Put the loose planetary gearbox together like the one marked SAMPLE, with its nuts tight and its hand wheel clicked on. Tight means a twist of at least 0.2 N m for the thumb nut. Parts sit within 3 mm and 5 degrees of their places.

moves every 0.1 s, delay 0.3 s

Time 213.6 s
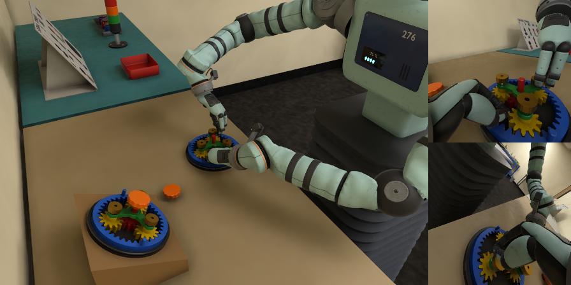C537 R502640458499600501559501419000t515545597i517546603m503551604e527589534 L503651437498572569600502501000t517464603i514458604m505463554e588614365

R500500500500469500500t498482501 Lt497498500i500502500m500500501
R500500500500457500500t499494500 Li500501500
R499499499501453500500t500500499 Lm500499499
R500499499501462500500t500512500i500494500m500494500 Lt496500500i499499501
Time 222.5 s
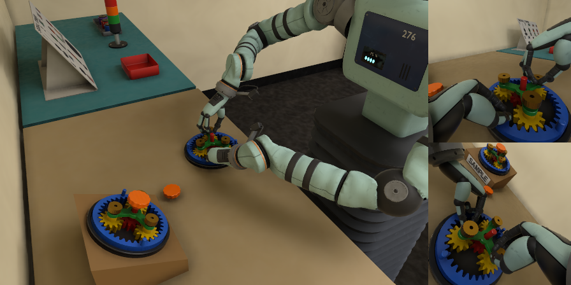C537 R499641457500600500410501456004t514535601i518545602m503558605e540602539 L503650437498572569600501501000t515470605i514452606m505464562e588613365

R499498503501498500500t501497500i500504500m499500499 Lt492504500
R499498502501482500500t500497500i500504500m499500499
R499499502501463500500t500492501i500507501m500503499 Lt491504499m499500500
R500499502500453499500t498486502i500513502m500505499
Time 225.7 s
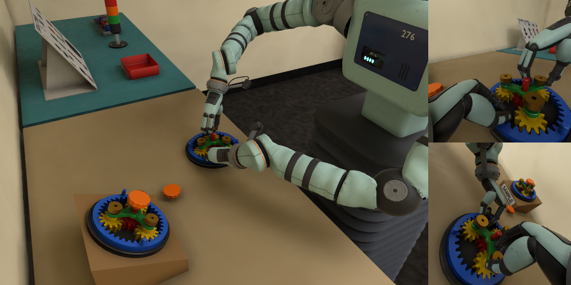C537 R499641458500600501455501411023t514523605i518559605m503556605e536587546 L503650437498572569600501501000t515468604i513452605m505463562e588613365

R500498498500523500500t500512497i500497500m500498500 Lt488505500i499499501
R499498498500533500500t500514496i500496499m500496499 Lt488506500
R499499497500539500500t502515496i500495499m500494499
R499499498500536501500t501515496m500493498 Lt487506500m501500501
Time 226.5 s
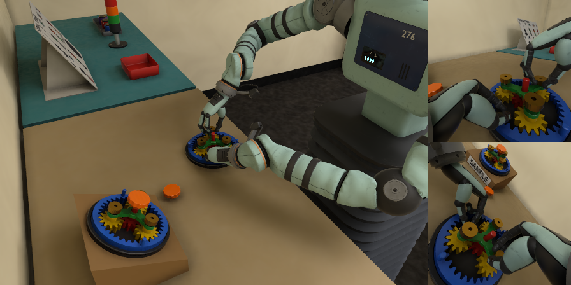C537 R499641457501600500411501455008t515531603i518547603m503556606e539600540 L503650437498572569600501501000t514469604i513453605m505464562e588614365

Rt498494501i500504501 Lt485507500
Rt499495500i500504500m500501499 Li499497501
Rt500493500i500507501m500504500 L503509498t485508500
Rt499492500i500512501m500507500 Lm499500499
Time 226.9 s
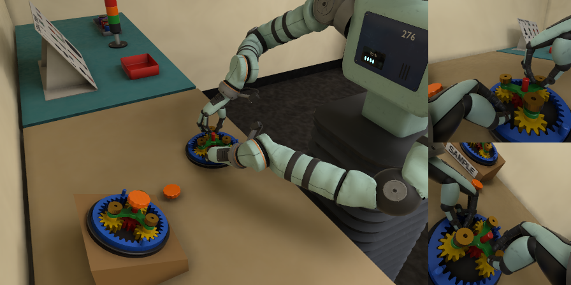C537 R499640458500600500407500464015t514526604i518549603m504559605e539601539 L503650437498573569600501501000t514468604i513452605m506463563e588613365

Ri500511501m500505500 Lt484508500i499496501
Ri500507501m500501500 Lt484509500
Rt500498500
Rm500498500 Lt483509500
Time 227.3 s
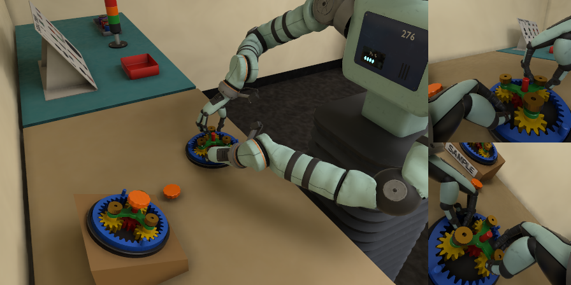C537 R499640458500600501407500464030t513519604i518559604m504564605e539601539 L503650437498572569600501501000t514468604i513452605m505463563e588614365

R501499498 Lt483510500
hold
Li499496501
Lt483511499
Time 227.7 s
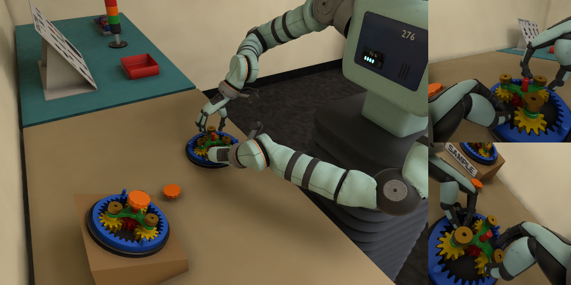C537 R499640458500600501407500464035t513516604i518564605m504563605e539601539 L503650437498572569600501501000t514468604i513452605m505463562e588613365

hold
R500498499 L502508498t482514499i498494501
R500497499 L503505498t482514500
R500495499 L503501498t482515500i498493501
R501491499 L503497498
R501488499 L503496499t494505501i500503500
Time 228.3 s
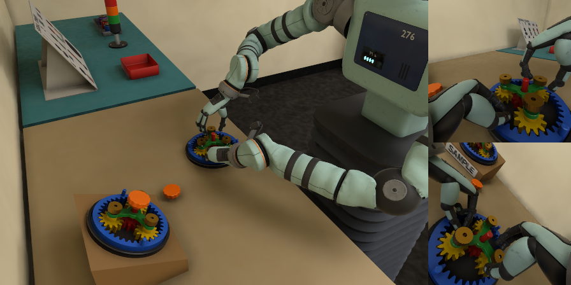C537 R499640458500600501407500464035t513516604i518564605m504563605e539601539 L503650438499572569600501501000t513469604i513450606m505463562e588613365

R501486499 L501498501499499500500t499501500i501505499
R501486499 L499500503499497500500t503497500i501505499
R501487500 L498500504500496500500t504495499
R501488501 L498499504499497500500t504495500
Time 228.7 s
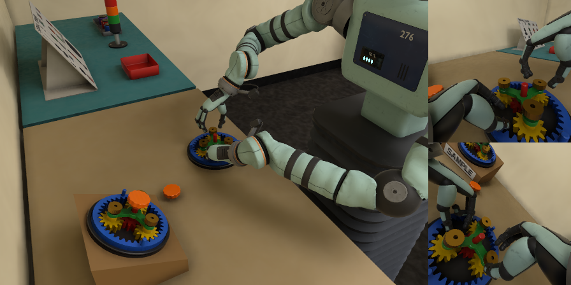C537 R499637458500600501407500464035t513516604i518564605m504563605e538600539 L503649437499573568600500501008t506476605i513448606m505463562e588613364

R501491500 L499499503499498500500t504496499
R501495499 L500499502
hold
hold
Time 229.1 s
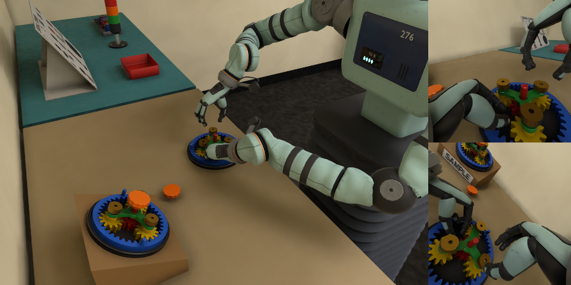C537 R499631458500600501407500464035t513516604i518564605m504563605e536597539 L502649439496574567600500506000t511471605i514452605m505463562e588615368

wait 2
R502498500
R502498501
R502499501 Li499498501
Li499497501
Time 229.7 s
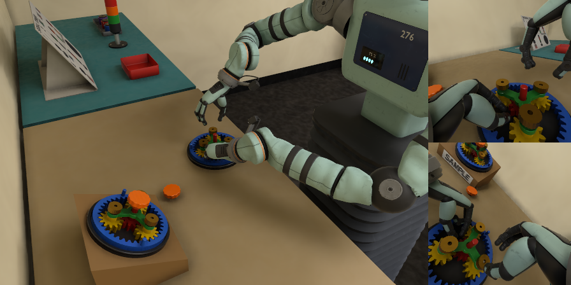C537 R499631458500600501407500464035t513516604i518564605m504563605e536597539 L501649439496574567600500507000t512470604i514453605m505463562e588615368

hold
hold
hold
L502500498i499497500
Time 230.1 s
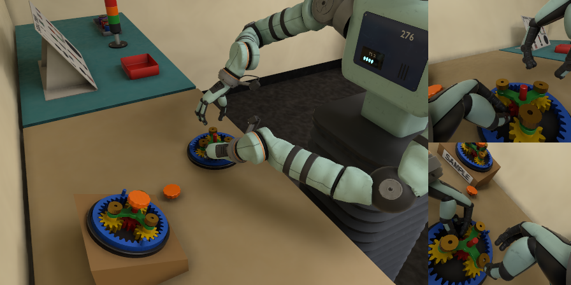C537 R499631458500600501407500464035t513516604i518564605m504563605e536597539 L501649439496574567600500507000t512470604i513453605m505463562e588615368

L503501497501499500500
L503501497i499497500
L503501497
L502502498
L501504499i500501500
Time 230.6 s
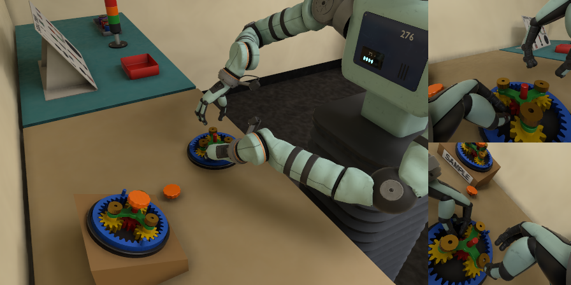C537 R499631458500600501407500464035t513516604i518564605m504563605e536597539 L502650439495573568600500507000t512470604i513452605m505463562e588615368

L501498500t500495498i501506498
Lt500487495i502513495m501500497
Lt501482493i503518492
hold
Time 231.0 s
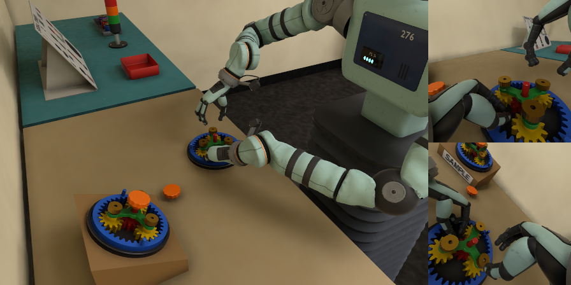C537 R499631458500600501407500464035t513516604i518564605m504563605e536597539 L502650438495573568600500508000t514469604i513450605m505463562e589615367

Lm500500497
hold
L501499499t500507502i496494502m500500504
L501501499
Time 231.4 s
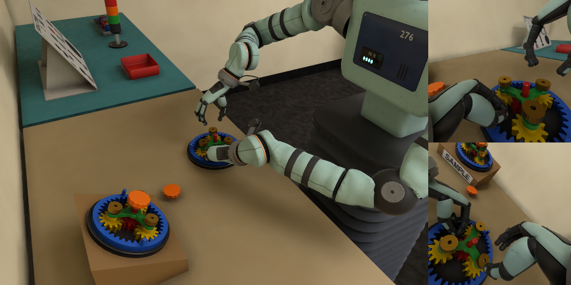C537 R499631458500600501407501464035t513516604i518564605m504563605e536597539 L502650438495573568600499507000t513463602i518457603m506463559e589616367

L501503500t500506502
L501504500t499505502
L502504499i499500500
L502504498500500499500t498505501m499500501
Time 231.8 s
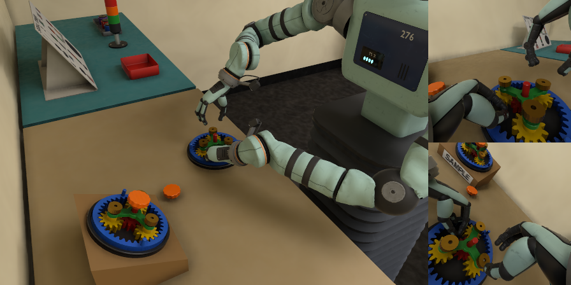C537 R499631458500600501407500464035t513516604i518564605m504563605e536597539 L502650438495573568600500508000t513466603i515452605m506464562e589616367

L503504497t498506501
L505504495i499500500
L506504493t497506501
L507504491t496505501
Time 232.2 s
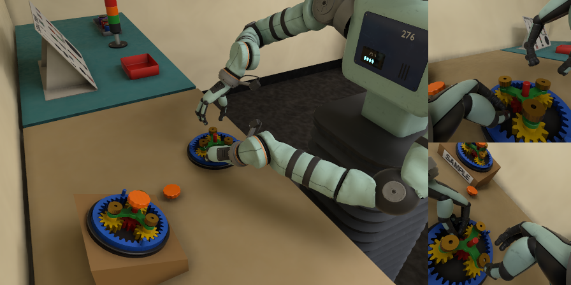C537 R499631458500600501407500464035t513516604i518564605m504563605e536597539 L502650438495573568600500507000t514467604i514452605m505464562e589615367

L508503489
L508503489t496502501m501500499
L508504490t495502501i499499501
L508504490
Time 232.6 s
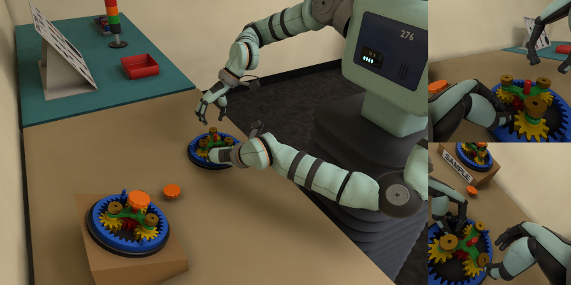C537 R499631458500600501407500464035t513516604i518564605m504563605e536597539 L504650435495573568600500507000t515471605i514453605m505464563e591616364

L508504490t494502500
L507504490i499498500
L506504492t494502500
L505504494t493501500
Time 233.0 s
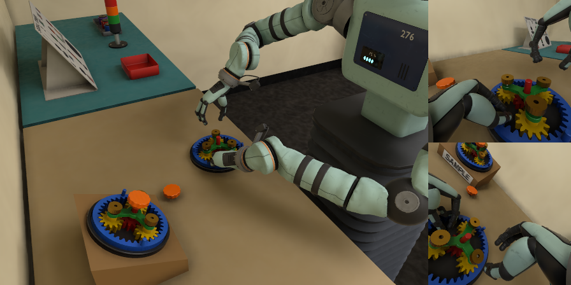C537 R499631458500600501407500464035t513516604i518564605m504563605e536597539 L506650432495573569600500508000t515470605i513453606m506464562e594617361

hold
L503504497i499498500m499500500
Lt492502499
L502504497
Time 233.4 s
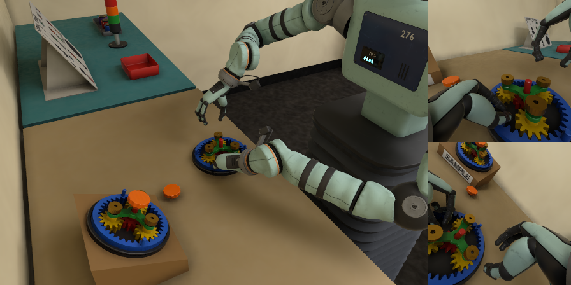C537 R499631458500600501407500464035t513516604i518564605m504563605e536597539 L508650430495573569600500507000t515470605i513452605m506464562e595617359

Lt492502499
R501498498500498500500 L502503498
R501498498500495500500 L502500498t491502500
R501499495500486500500 L502499498i499499501
R501499491500472500500 L500498500
R501499488500461500500 L499498502i500501500
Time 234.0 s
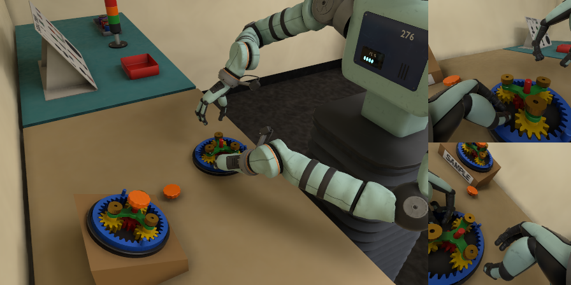C537 R499631458500600501407500462035t513516604i518564605m504563605e536596539 L508650429495573568600499508000t514469604i513451605m505464562e595617359

R500498486500453500500 L499500503499499500500t494502499
R499498485499449500500e488486495 L499501503t496501499m501500500
R498498484499448499500e485495485 L500503502500499500500t498500500
R498498484499448499500e481501475 L500504502t500499500
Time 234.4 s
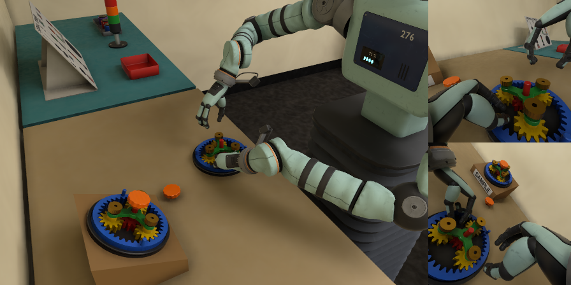C537 R499631454500600502428501431035t513516604i518564605m504563605e535592542 L508649430496573568600499508001t509471605i513450606m505464562e595617359

R498497484499448500500e478504467 Lt500499500
R499497485499448500500e476504459 Lt500499500
R500497485500448499500e476501453 Lt500499500
R500497484500447499500
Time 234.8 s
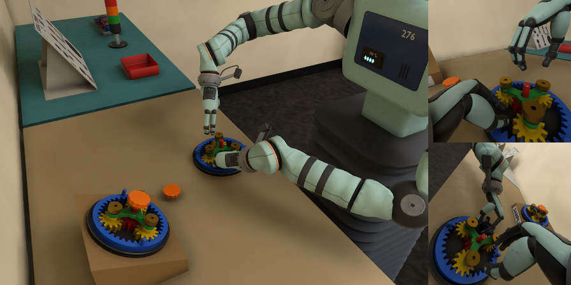C537 R498631447499600501508501400035t513516604i518563605m504563605e526589532 L507649431495573568600499509001t510471604i513451606m506464562e594617361

R500498483500448500500
R500499484501452501500 Lt499499500
R500501487501457501500 L502501501
R500507490501466501500 Lt499499500
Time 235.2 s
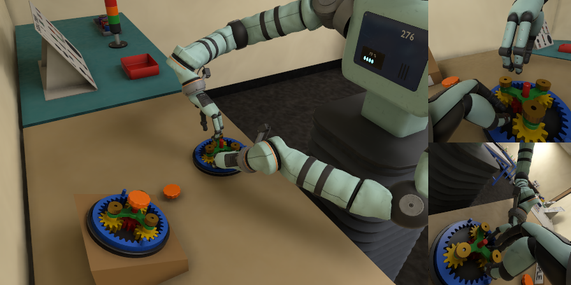C537 R498631440500600499577500437035t513516604i518563605m504563605e516588511 L507650431495573568600499509000t512470604i513451606m506464562e594617361

R499516493501478501500
R500518496501488500500
R501513499501495500500
R501507500
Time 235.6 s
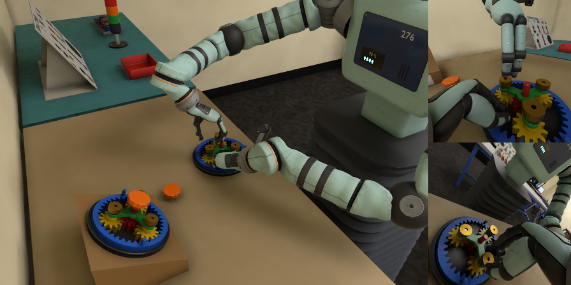C537 R497634434500600499599500490035t513516604i518563605m504563605e513587493 L507650431495573568600499509000t513469604i513451606m506464562e595617361

R501502501500500501500
hold
Lt498501500
hold
